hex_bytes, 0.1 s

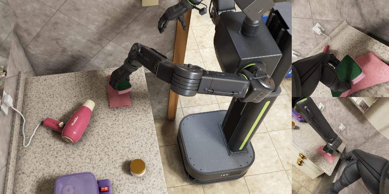R 109 826 927, 0 100 0, -99 0 -15, 81, tips 13 -10 103, 18 89 104, 3 90 105, -11 90 102, -24 88 86. L -117 1051 825, 1 100 0, 95 -1 30, 47, tips 14 -7 105, 17 -68 106, 4 -66 105, -11 -63 103, -24 -63 91. Camera 1128, 0 82 58, 100 0 0

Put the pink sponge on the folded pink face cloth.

80080080080080080000080080080080080080080080080080080080080080080087D7E981E7FF80087F99E800800800800800800800800800800800800800800800
